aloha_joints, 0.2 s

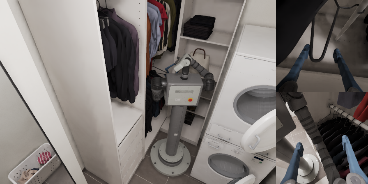R joints 65 23 -50 109 -92 95 -77, 354 79 1142, -47 73 -50, 79 60 13, 124. L joints 24 0 -38 79 -50 -59 1, 726 78 905, 98 21 -3, 3 -3 100, 75. Camera -1323 350 2230, 77 4 -63, 4 -100 -1
[0.424, -0.004, -0.655, 1.382, -0.878, -1.032, 0.022, 0.61, 1.129, 0.400, -0.867, 1.907, -1.600, 1.657, -1.349, 1.00]

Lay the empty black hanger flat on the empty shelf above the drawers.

[0.424, -0.004, -0.655, 1.382, -0.877, -1.032, 0.022, 0.28, 1.129, 0.400, -0.867, 1.907, -1.600, 1.657, -1.349, 1.00]
